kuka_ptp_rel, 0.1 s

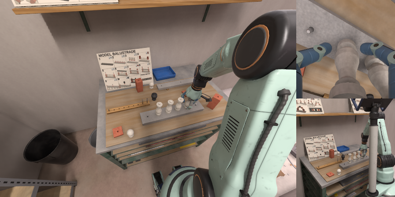R joints 24 18 113 5 42 -118, 393 -177 87, 0 0 -100, -2 100 0, 52, tips 0 -33 147, 29 18 146, -30 18 147. Torso joints 280. Base. Head -14 50. Camera 47 191 646, 62 -16 -77, -24 -97 0

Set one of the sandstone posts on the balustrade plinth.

GRIP(54.3)
